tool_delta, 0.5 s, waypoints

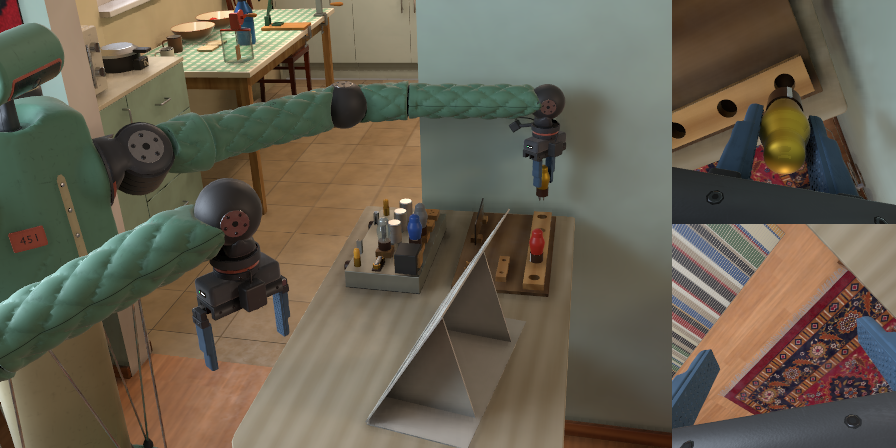R -175 643 944, 0 100 0, 79 0 62, 110. L 471 841 1888, 0 100 0, 80 0 59, 33. Base. Camera 972, -3 44 90, 100 8 0

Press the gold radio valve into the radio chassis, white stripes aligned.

R500500500500500500500 L520458481499500491490 B500500500
